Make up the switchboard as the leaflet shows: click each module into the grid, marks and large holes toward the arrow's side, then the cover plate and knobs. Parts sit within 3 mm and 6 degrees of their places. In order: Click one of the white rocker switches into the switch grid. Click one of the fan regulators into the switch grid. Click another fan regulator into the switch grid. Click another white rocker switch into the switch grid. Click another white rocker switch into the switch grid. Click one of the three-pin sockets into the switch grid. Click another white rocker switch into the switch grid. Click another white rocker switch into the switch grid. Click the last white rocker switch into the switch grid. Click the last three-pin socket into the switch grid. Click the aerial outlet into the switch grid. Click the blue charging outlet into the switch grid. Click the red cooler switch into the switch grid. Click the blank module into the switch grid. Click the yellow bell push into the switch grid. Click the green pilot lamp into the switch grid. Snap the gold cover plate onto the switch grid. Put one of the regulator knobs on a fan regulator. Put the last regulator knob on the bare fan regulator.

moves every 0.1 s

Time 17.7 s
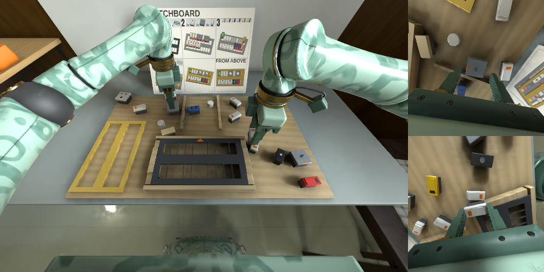C555 R531581304501600500488500401044e600539290 L468586346500600500481500598060e417547297 E500554

R443498490500493501500e451497525
R450499491500494501500e455499519
R458500492500495501500e461500513
R469501494500496501500e471502508
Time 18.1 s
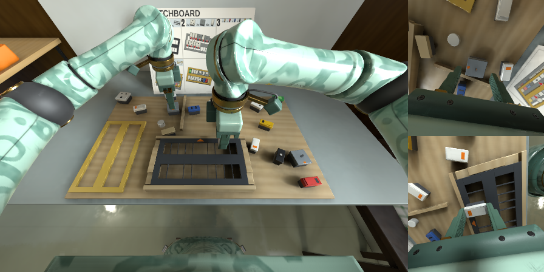C555 R509580300501600500498500400044e580538299 L468586346500600500481500598060e417547297 E500554

R480502496501497501500
R491502498
hold
R500499499
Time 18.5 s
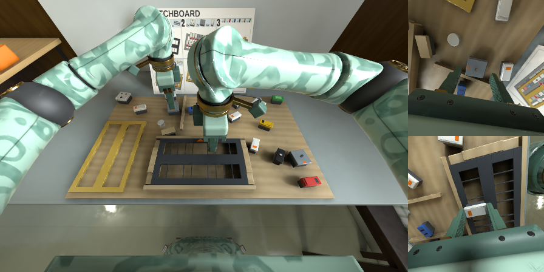C555 R504581299500600500500500400044e575539300 L468586346500600500481500598060e417547297 E500554

hold
R500500500
R500502500 L500502499
R500504499 L499505499500499500500
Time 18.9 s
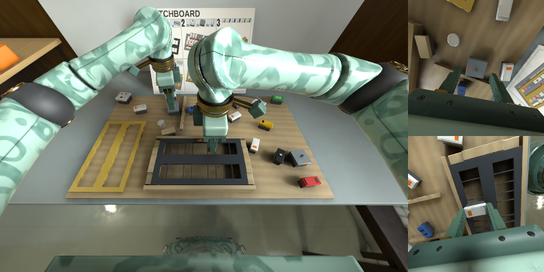C555 R503582300500600500500500400044e575539300 L468587346500600500481500598060e417548297 E500554

R500506499 L499509499
R500509499500501500500 L499511499
R501511499 L499510499
R501510499500500500500 L500508499
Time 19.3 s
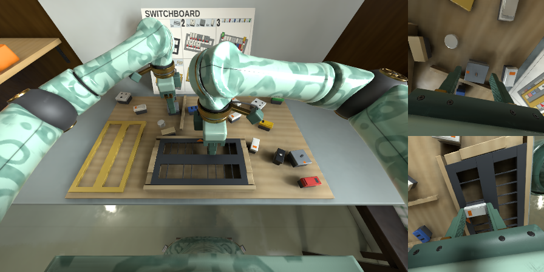C555 R504586299500600500499500400044e575542299 L468591345500600500480500598060e416551297 E500554

R500509499 L500505499
R500510499 L500503499
R500510500
R500509500 L500500500
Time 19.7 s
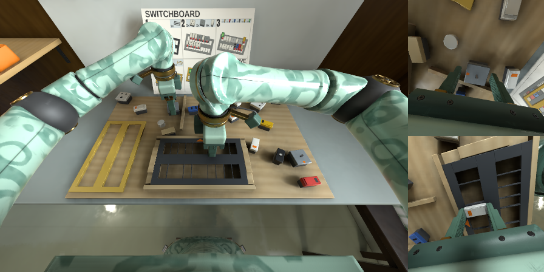C555 R504589300500600500500500400044e575545299 L468593345500600500480500598060e416552297 E500554

R500509500
R500507499
hold
R500507499
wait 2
R500503499
R500500499
